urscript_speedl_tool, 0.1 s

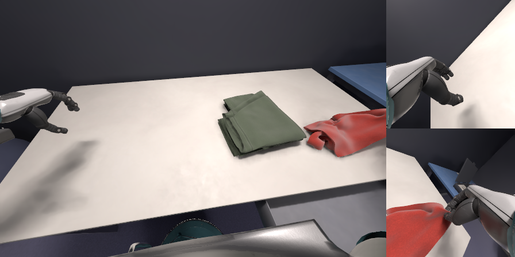R 730 317 308, 11 97 19, 79 -20 58, 1, tips 15 41 123, 21 56 125, 4 57 125. L -365 277 253, 1 97 26, -4 26 -97, 56, tips 15 -11 125, 22 -82 125, 4 -83 125. Base. Head -8 52. Camera 1260, 0 79 61, 100 0 0

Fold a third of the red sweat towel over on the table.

speedl(in_tool([-0.026, -0.023, -0.168, -0.20, -0.05, -0.03]), a=5) # right
rq_move(255) # right
set_thumb([0.000, 0.012, -0.010]) # right
set_index([0.000, -0.010, -0.011]) # right
set_middle([-0.001, -0.001, -0.010]) # right
speedl(in_tool([0.000, 0.000, 0.000, 0.00, 0.00, 0.00]), a=5) # left
rq_move(104) # left
set_thumb([0.000, 0.000, 0.000]) # left
set_index([0.000, 0.000, 0.000]) # left
set_middle([0.000, 0.000, 0.000]) # left
set_base([0.000, 0.000, 0.00])
set_head([0.00, 0.00])
